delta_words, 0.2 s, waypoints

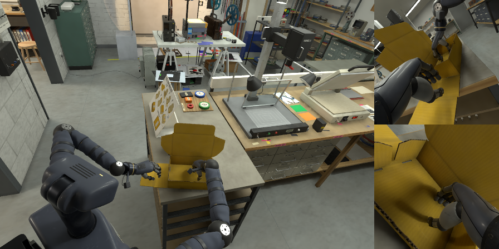R 131 982 747, 0 100 0, -32 0 95, 44, tips 15 17 124, 21 76 125, 4 77 125, -13 77 122, -27 79 109. L -100 946 692, 44 88 16, -82 47 -34, 19, tips 15 -30 124, 22 -64 125, 4 -64 125, -13 -64 122, -27 -67 110. Base. Camera 1860, 5 63 77, 100 -8 0

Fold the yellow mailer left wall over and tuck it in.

R right 1 down 8 near 1 tipaway 0 open 1t501499500i500500499m500500500r500499500l500500500 L left 21 down 1 away 6 tipaway 1 cw 5 tipright 4 open 7t500504500i499496500m500496500r500496500l500496500 B500500500
